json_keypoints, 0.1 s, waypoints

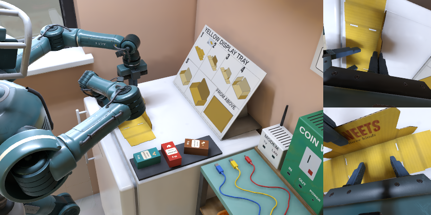R 472 103 38, 56 -12 -82, -22 -98 -1, 68. L 546 145 82, 0 0 -100, 99 -16 0, 1. Base. Camera -17 -833 893, 46 63 -63, 81 -58 1
{"right": {"points": [404.5, 117.5, 136.6, 481.2, 145.8, 38.5, 461.9, 60.2, 37.9]}, "left": {"points": [545.6, 145.3, 202.0, 556.4, 143.6, 82.0, 535.4, 147.1, 81.9]}, "base": [0.0, 0.0, 0.000]}

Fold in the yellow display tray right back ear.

{"right": {"points": [426.4, 6.8, 177.9, 482.6, 32.3, 73.9, 477.3, 3.6, 68.2]}, "left": {"points": [546.4, 147.1, 196.0, 556.2, 145.6, 76.0, 536.4, 149.0, 76.0]}, "base": [-0.4, -0.1, 0.000]}
